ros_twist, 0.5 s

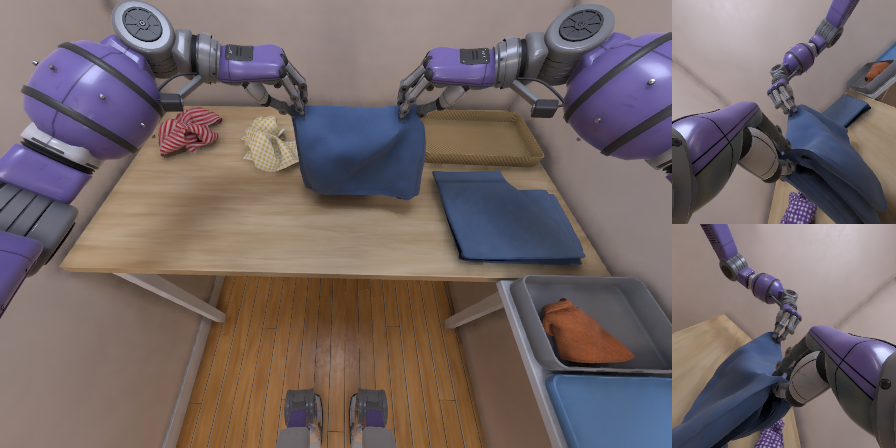R 569 -133 1053, 25 48 -84, 2 86 50, 1, tips 17 36 123, 25 53 125, 5 51 124, -10 43 56. L 577 73 1053, 23 -49 -84, 2 87 -50, 1, tips 14 -35 124, 23 -51 125, 4 -51 125, -10 -43 56. Base. Head 0 57. Camera 151 0 1313, 54 0 -84, 0 -100 0

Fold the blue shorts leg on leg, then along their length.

right_twist: {linear: {x: 0.108, y: -0.006, z: 0.030}, angular: {x: 0.00, y: -0.14, z: -0.04}}
right_gripper: {position: 0.000}
right_thumb: {thumb_x: 0.000, thumb_y: 0.000, thumb_z: 0.000}
right_index: {index_x: 0.000, index_y: 0.000, index_z: 0.000}
right_middle: {middle_x: 0.000, middle_y: 0.000, middle_z: 0.000}
right_ring: {ring_x: 0.000, ring_y: 0.000, ring_z: 0.000}
left_twist: {linear: {x: 0.097, y: -0.009, z: 0.029}, angular: {x: -0.01, y: -0.14, z: 0.11}}
left_gripper: {position: 0.000}
left_thumb: {thumb_x: 0.000, thumb_y: 0.000, thumb_z: 0.000}
left_index: {index_x: 0.000, index_y: 0.000, index_z: 0.000}
left_middle: {middle_x: 0.000, middle_y: 0.000, middle_z: 0.000}
left_ring: {ring_x: 0.000, ring_y: 0.000, ring_z: 0.000}
cmd_vel: {linear: {x: 0.000, y: 0.000}, angular: {z: 0.000}}
head: {pan: 0.00, tilt: 0.00}
